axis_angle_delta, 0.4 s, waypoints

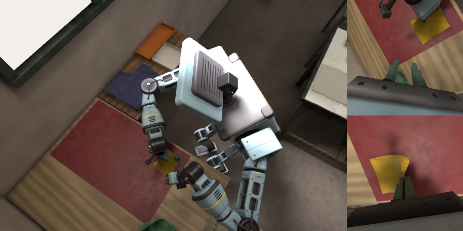R 464 48 56, 0 1 -100, 67 -74 -1, 3. L 466 220 204, 40 -16 -90, -89 16 -42, 33. Base. Camera 529 425 1364, -16 -41 -90, -93 36 0

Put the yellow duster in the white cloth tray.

right position: -1.1 1.0 6.9; rotation: -0.12 -0.02 -0.99 3.2; gripper: 0.5
left position: 0.0 0.0 0.0
base: 0.0 0.0 0.0
